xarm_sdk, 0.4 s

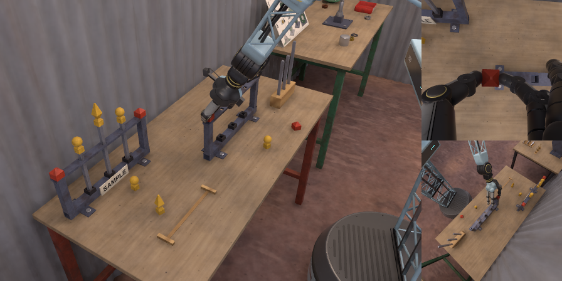R 781 44 213, 47 -18 -86, -32 -95 3, 25, tips 0 -27 175, 30 98 175, 0 21 177, -30 101 174. Base. Camera 519 1135 964, 18 -77 -61, -97 -23 0
arm.set_servo_cartesian([780.7, 44.3, 212.6, 178.2, -30.1, -17.7])
arm.set_gripper_position(137)
arm.move_thumb(0.0, -27.0, 175.5)
arm.move_index(30.3, 98.1, 175.3)
arm.move_middle(0.0, 20.8, 176.7)
arm.move_ring(-30.3, 101.2, 174.0)
base.move(0.0, 0.0, 0.0)

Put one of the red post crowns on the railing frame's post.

arm.set_servo_cartesian([779.9, 43.4, 202.3, 178.5, -30.0, -17.9])
arm.set_gripper_position(54)
arm.move_thumb(0.0, -17.1, 172.7)
arm.move_index(30.3, 97.8, 175.5)
arm.move_middle(0.0, 6.2, 171.5)
arm.move_ring(-30.3, 100.9, 174.2)
base.move(0.1, 0.0, 0.0)
